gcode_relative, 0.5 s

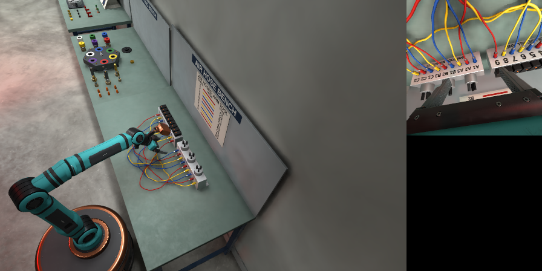R 679 29 165, 66 -13 -74, 20 98 0, 110. Base. Camera 204 -811 1450, 45 45 -77, 78 -62 9

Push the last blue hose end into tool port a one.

G91 G1 X-30.4 Y6.2 Z28.6
